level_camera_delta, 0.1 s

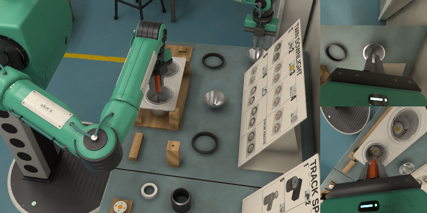R -70 922 929, 1 100 2, 74 -2 68, 25. L 300 987 1173, 0 100 0, 93 0 -36, 9. Base. Camera 1868, -5 74 67, 100 6 0

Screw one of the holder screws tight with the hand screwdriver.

R500499500500499501475 L500500500500500500501 B500500500
